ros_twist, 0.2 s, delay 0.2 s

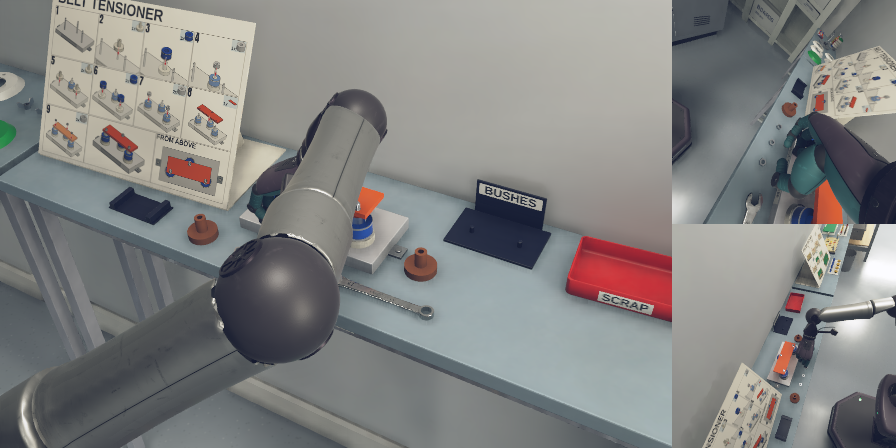R 526 -9 958, 0 0 -100, -1 100 0, 9, tips 17 29 105, 18 63 106, 6 43 73, -10 40 65, -21 39 59. Base. Camera -100 -523 1641, 64 43 -64, 52 -85 -6

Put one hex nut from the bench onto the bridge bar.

twist: {linear: {x: -0.001, y: 0.004, z: -0.013}, angular: {x: 0.00, y: 0.00, z: 0.00}}
gripper: {position: 0.010}
thumb: {thumb_x: 0.000, thumb_y: 0.000, thumb_z: 0.000}
index: {index_x: 0.000, index_y: 0.000, index_z: 0.000}
middle: {middle_x: 0.000, middle_y: 0.000, middle_z: 0.000}
ring: {ring_x: 0.000, ring_y: 0.000, ring_z: 0.000}
little: {little_x: 0.000, little_y: 0.000, little_z: 0.000}
cmd_vel: {linear: {x: 0.000, y: 0.000}, angular: {z: 0.00}}
